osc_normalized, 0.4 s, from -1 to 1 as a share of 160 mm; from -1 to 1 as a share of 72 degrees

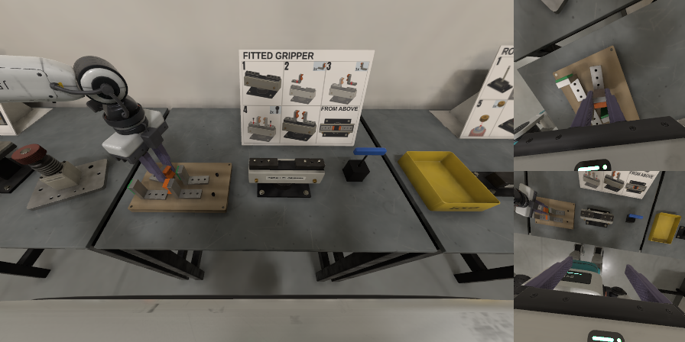R 280 -120 1341, 0 0 -100, 0 -100 0, 128. L 444 262 909, 0 0 -100, 96 -27 0, 27. Base. Head 0 52. Camera 145 0 1302, 62 0 -79, 0 -100 0

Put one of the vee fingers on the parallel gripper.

[0.000, 0.000, 0.000, 0.000, 0.000, 0.000, -1.00, 0.000, 0.001, 0.108, 0.000, 0.000, 0.000, 1.00, 0.000, 0.000, 0.000, 0.000, 0.000]
